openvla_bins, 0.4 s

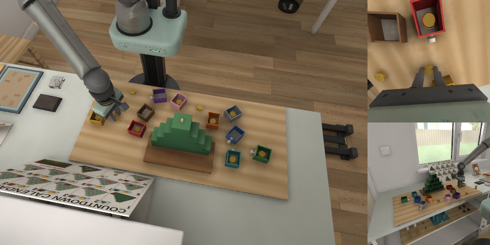R -272 -28 898, -2 46 89, -47 78 -41, 23. Base. Camera 819, 2 -46 -89

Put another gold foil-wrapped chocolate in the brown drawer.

146 118 112 120 128 137 41 128 128 128
